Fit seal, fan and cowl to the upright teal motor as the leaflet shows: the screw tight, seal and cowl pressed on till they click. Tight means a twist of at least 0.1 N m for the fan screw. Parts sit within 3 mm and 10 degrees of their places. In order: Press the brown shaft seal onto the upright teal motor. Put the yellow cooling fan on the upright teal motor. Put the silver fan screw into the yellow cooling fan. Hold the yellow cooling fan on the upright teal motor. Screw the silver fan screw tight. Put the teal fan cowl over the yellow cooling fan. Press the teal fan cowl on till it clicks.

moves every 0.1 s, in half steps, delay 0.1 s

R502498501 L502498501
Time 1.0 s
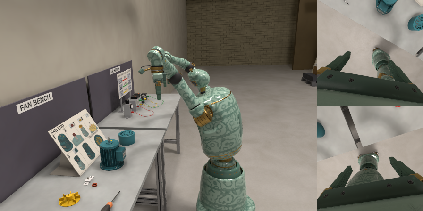C516 R510597735501600500526500597110e561569778 L495579572500600500493500600110e520562627

R503496499 L503496499
R507486498e505490498 L503490499e503492499
R512474496501500503500e512478496 L505482498e505484498
R517460494502500505500e519466495 L507472498e508474497
R522450494502500507500e524458494 L505464498e510466496
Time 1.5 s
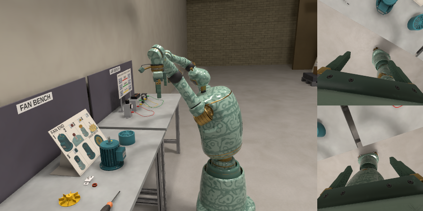C516 R512592734499600501526500597110e563565777 L496575572500600500493500600110e522559627

R526440493502500507500e531448493 L503456499501500503500e516458493
R531432493502500507500e534444490 L503448499e522452489
R533422492502500507500e541436484 L504442501e530446484
R532424491502500507500e541438484 L503446499e527448485
R526434493502500505500e532444489 L503452499e517454490
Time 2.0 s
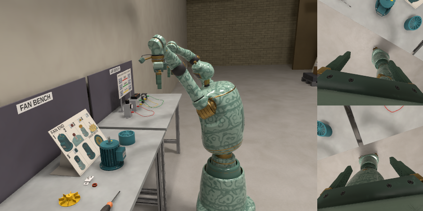C516 R519574732492600502526500597110e573549774 L496562572499600501493499600110e528546623

R524438494502500505500e530446490 L500454500e514456491
R524440494502500505500e529448492 L499454502e514456493
R526438493500500504500e529448492 L500454500e514456491
R526438493500500504500e529448492 L503454499e513456490
R524438494502500505500e529446492 L501452498e515454489
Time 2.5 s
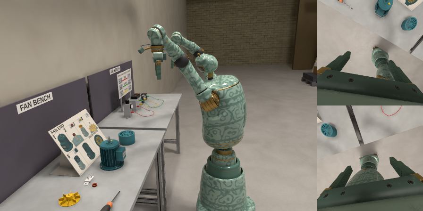C516 R525557731488599503526500597110e580535772 L496550572499600501493499600110e532534621

R524438494502500505500e527446491 L500452500e515454489
R524438493502500505500e527446491 L500452500e515454489
R522438494500500504500e529448492 L502452501e515454489
R522438494500500504500e529446492 L500450500e513454488
R522438494500500504500e526448493 L500452500e511454487
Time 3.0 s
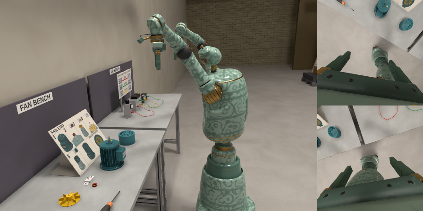C516 R531541729483598504526500597110e588521770 L496538572499600501493499600110e536522618

R521440495502500505500e524450493 L500454500e511456489
R519442495e522450494 L500454500e511456489
R519444497501500503500e519450495 L500454500e510456491
R517446496501500503500e516452498 L500454500e507456492
R517444496501500503500e519452495 L499454502e509456488
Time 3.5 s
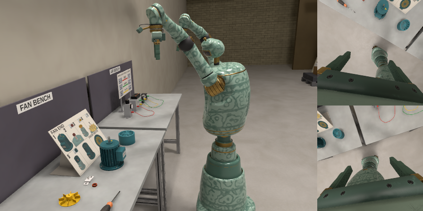C516 R536526728480598506526500597110e593508768 L496526572499600501493499600110e538510615

R517442494501500503500e522450494 L499452502e511454489
R519440495503498503500e522448494 L500452500e511454487
R517442496503498503500e519450497 L500452500e509454488
R516444498501500503500e516452498 L500452500e506456490
R514446497e512454498 L497454501498500499500e506458491
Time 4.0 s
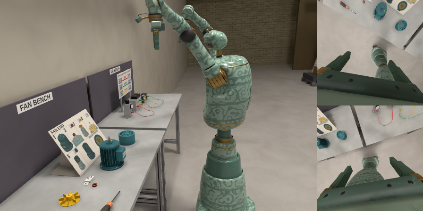C516 R540512726477597507526500597110e598494767 L496513572499600501493499600110e540497613

R512452498501500503500e506458502 L498458499e499460497
R510460497e502462505 L500466500500500500500e493464506
R507470498e503468503 L500474500e495472507
R504478500e504478501 L499482502e499482502
Re503492499 Le501492498
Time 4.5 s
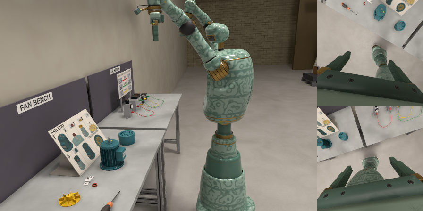C516 R542502726475597507526499597110e599485768 L495506572500600501493499600110e540489613

hold
hold
hold
hold
B501502501
B503506503
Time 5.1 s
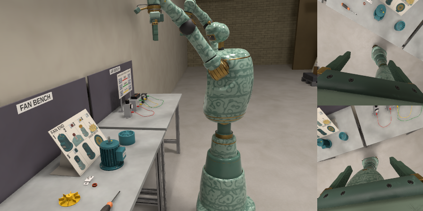C516 R542502726475597507526499597110e599485767 L495505572500600500493500600110e540489613

L499500497 B506511505
R498498495 B508517508
B511522511
B514527513
B516532515
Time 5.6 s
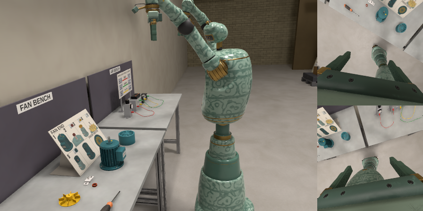C516 R535502717475597506523500597110e589485759 L492505562500600500490500600110e535489602

B518537517
B520541520
B522545522
B524549524
B526553525
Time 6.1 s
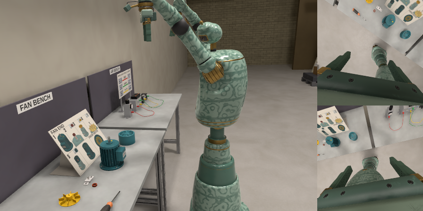C516 R517502694475597505516500599110e567485738 L485505537500600500483500599110e524489578

B527556526
B528559528
B529562529
B531563530
B531564531
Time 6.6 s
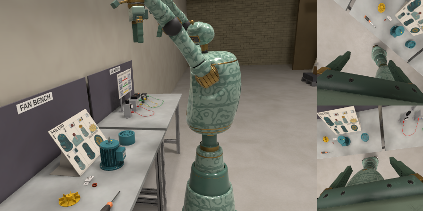C516 R494502659475597502506500600110e539485707 L477505499500600500474500596110e512489544

B531565531
B532567531
B532566531
B532567532
B531565532
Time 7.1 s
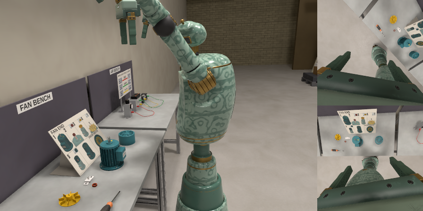C516 R472502616475597499495499600110e511485669 L474505455500600500463500593110e504489504

B531564531
B530562529
B529561528
B528558528
B526555526
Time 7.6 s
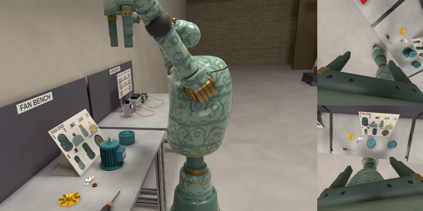C516 R456502573475597497484499599110e489485631 L475505413500600500453500588110e499489466

B525552524
B523548523
B521543521
B519539519
B518535517
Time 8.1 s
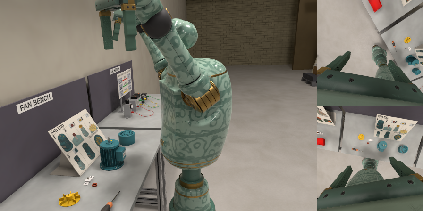C516 R447502539475597495476499597110e476485601 L479506381500600501446499584110e499489437

B515531515
B513526512
B510520509
B508515507
B505509505
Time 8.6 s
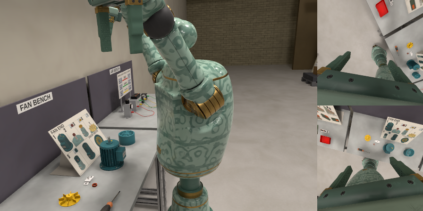C516 R443502520475597494472499596110e469485584 L483506364500600501442499581110e500489422

hold
hold
hold
hold
hold
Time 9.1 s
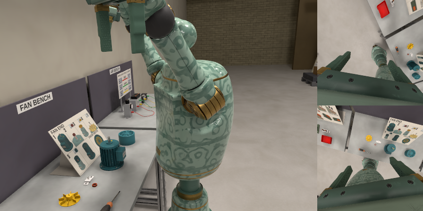C516 R442502518475597493471500596110e469485583 L483505362500600500441500581110e500489421

hold
hold
hold
R495520502499504497488
R488544504500508496480
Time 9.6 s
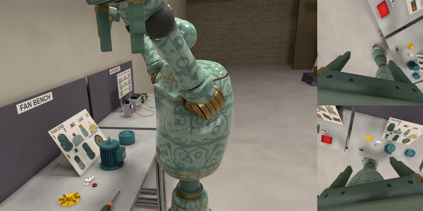C516 R442502518475597493471500596107e468485584 L483505362500600500441500581110e500489421

R479572505498512493500
R476592507498516493495
R476606507497518490500
R477608508497520490495
R478608506497520490500
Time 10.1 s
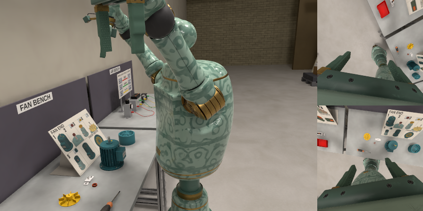C516 R437525520481598495484502599080e455497590 L483505362500600500441499581110e500489421

R478606506499518491495
R478606506499518491500
R478606506499518491496
R478608506499520491500
R479608505499520491496
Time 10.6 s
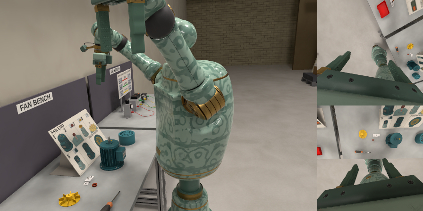C516 R431553521489599497502503600071e444511594 L483505362500600500441499581110e500489421

R479606505499518491500
R479606505499518491496
R478608506501518492500
R478608506501518492496
R478606506501520492500e477552497
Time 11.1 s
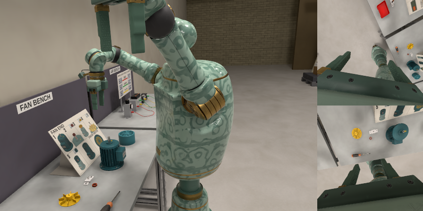C516 R425582523496600499519501598059e435526595 L483505362500600500441499581110e500489421

R479606505500520494496e480550496
R479608505501518498500
R477608504500518500496
R477606504499520502500
R476606506499520502496
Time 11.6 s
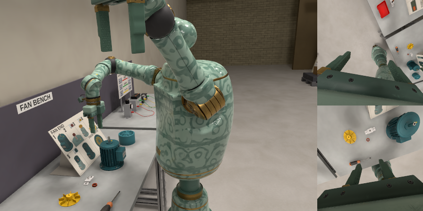C516 R420611524501600500536499593051e430540593 L483505362500600500441500581110e500489421

R476606506499520502500
R477608504498518499500
R475608503497518501500
R475608503499520502500
R477608504499520502500
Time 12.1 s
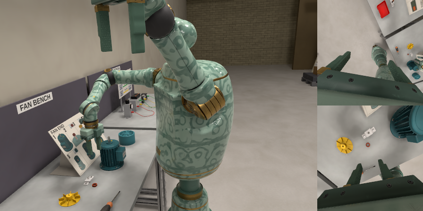C516 R414639525501600500551500586047e428557589 L483505362500600500441500581110e500489421

R477608504499518502500
R477608504499518502500
R477604504499520502500
R481586503499516502500
R487564501499512502500
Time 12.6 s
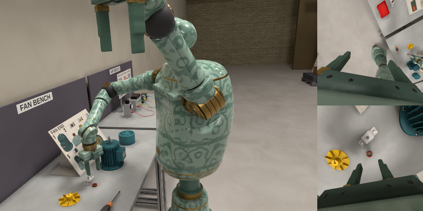C516 R408667526501600500565499576047e429574582 L483505362500600500441500581110e500489421

R491534501
hold
hold
hold
hold
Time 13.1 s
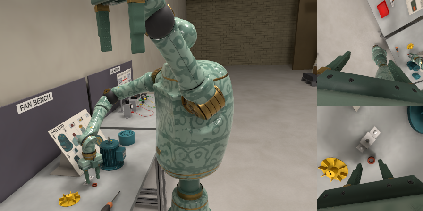C516 R407674527500600500568500573047e429577581 L483505362500600500441500581110e500489421

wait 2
R504516501
R507534503
R507540503
R504532501
R502516501
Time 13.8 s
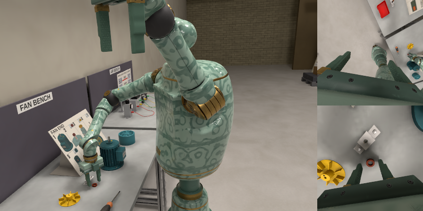C516 R408680527500600500568500573047e430581579 L483505362500600500441500581110e500489421

hold
hold
R500500500
R500500500500500500475
hold
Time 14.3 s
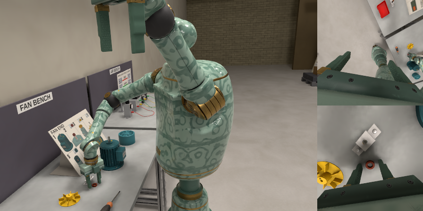C516 R408681527500600500568500573026e431581579 L483505362500600500441500581110e500489421

hold
hold
hold
hold
R506470502500506500500
R511440504500514500500
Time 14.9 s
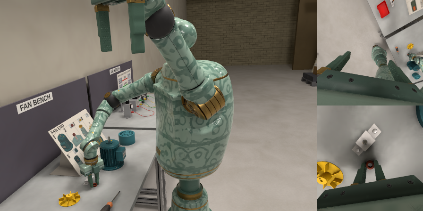C516 R408680527500600500569500573023e430580580 L483505362500600500441500581110e500489421

R522416515500522500500
R531406530500528500500
R534404546500530500500
R535410559501532498500
R535418570501532498500
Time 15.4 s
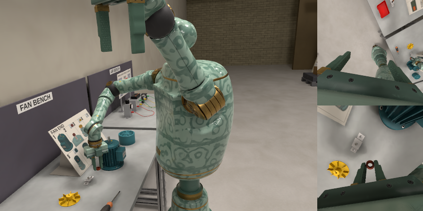C516 R415657536499600500584501554023e432566597 L483505362500600500441499581110e500489421

R534422576501532498500
R533428584501532498500
R529434589501532498500
R524440596501532498500
R520446601501532498500
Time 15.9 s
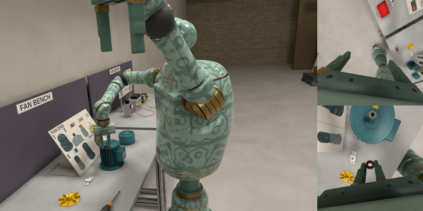C516 R423638557500600499596501528023e448557620 L483505362500600500441499581110e500489421

R511456603503532499500
R498468603503530499500
R481486581500526500500
R470500555500520500500
R476506527
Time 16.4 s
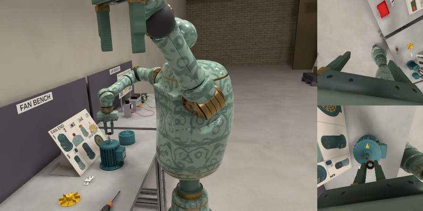C516 R421632579500600499600500504023e465555632 L483505362500600500441499581110e500489421

R490502509503504499500
hold
hold
hold
hold
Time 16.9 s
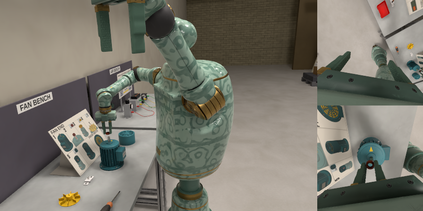C516 R420632580500600500600500502023e465555632 L483505362500600500441500581110e500489421

hold
R505512498
R510524497
R507528498
R503524499
R500524500
